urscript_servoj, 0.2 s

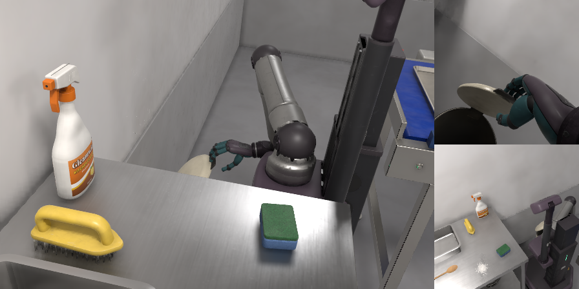R joints 67 71 -17 113 -84 -94 -2, 305 -257 541, 65 12 -75, 74 14 66, 50, tips 15 14 124, 21 79 125, 4 79 125, -12 80 122, -28 82 109. Torso joints 432. Camera 128 1073 1503, 12 -83 -55, -98 -19 8
servoj([1.1748, 1.2451, -0.2907, 1.9763, -1.4613, -1.6426, -0.0394])
rq_move(122)
set_thumb([0.015, 0.014, 0.124])
set_index([0.021, 0.079, 0.125])
set_middle([0.004, 0.079, 0.125])
set_ring([-0.012, 0.080, 0.122])
set_little([-0.028, 0.082, 0.109])
set_torso([0.432])

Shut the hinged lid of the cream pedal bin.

servoj([1.2628, 1.4338, -0.2996, 1.8055, -1.5204, -1.7129, -0.0760])
rq_move(121)
set_thumb([0.015, 0.013, 0.124])
set_index([0.021, 0.079, 0.126])
set_middle([0.004, 0.080, 0.125])
set_ring([-0.013, 0.080, 0.122])
